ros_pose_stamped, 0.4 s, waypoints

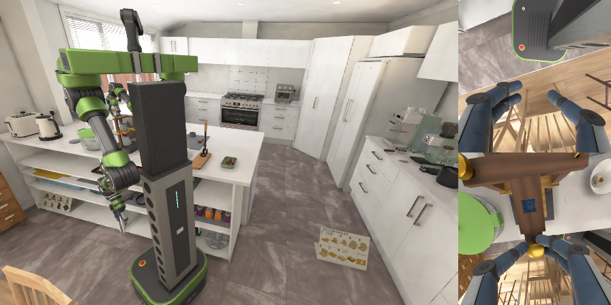R 771 -138 1228, -1 0 -100, -93 -36 0, 16, tips 0 -18 145, 12 11 145, -12 20 147. L 37 220 840, 0 0 -100, -100 0 0, 40, tips 0 29 145, 12 -28 146, -12 -28 146. Base. Camera -902 491 1675, 55 -71 -44, -78 -62 4
right_pose: {position: {x: 0.7709, y: -0.1378, z: 1.2280}, orientation: {x: -0.825, y: 0.566, z: 0.003, w: 0.000}}
right_gripper: {position: 0.0163}
right_thumb: {thumb_x: 0.0000, thumb_y: -0.0182, thumb_z: 0.1447}
right_index: {index_x: 0.0115, index_y: 0.0106, index_z: 0.1446}
right_middle: {middle_x: -0.0115, middle_y: 0.0199, middle_z: 0.1467}
left_pose: {position: {x: 0.0367, y: 0.2197, z: 0.8402}, orientation: {x: -0.708, y: 0.706, z: 0.002, w: 0.000}}
left_gripper: {position: 0.0396}
left_thumb: {thumb_x: 0.0000, thumb_y: 0.0288, thumb_z: 0.1450}
left_index: {index_x: 0.0115, index_y: -0.0279, index_z: 0.1464}
left_middle: {middle_x: -0.0115, middle_y: -0.0279, middle_z: 0.1464}
base: {forward: 0.0000, left: 0.0000, turn_left: 0.000}

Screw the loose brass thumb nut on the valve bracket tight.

right_pose: {position: {x: 0.7709, y: -0.1373, z: 1.2252}, orientation: {x: -0.971, y: 0.238, z: 0.002, w: -0.001}}
right_gripper: {position: 0.0315}
right_thumb: {thumb_x: 0.0000, thumb_y: -0.0254, thumb_z: 0.1446}
right_index: {index_x: 0.0115, index_y: 0.0236, index_z: 0.1455}
right_middle: {middle_x: -0.0115, middle_y: 0.0251, middle_z: 0.1467}
left_pose: {position: {x: 0.0370, y: 0.2196, z: 0.8402}, orientation: {x: -0.708, y: 0.706, z: 0.001, w: 0.001}}
left_gripper: {position: 0.0399}
left_thumb: {thumb_x: 0.0000, thumb_y: 0.0291, thumb_z: 0.1451}
left_index: {index_x: 0.0115, index_y: -0.0273, index_z: 0.1465}
left_middle: {middle_x: -0.0115, middle_y: -0.0273, middle_z: 0.1465}
base: {forward: 0.0001, left: 0.0001, turn_left: 0.000}
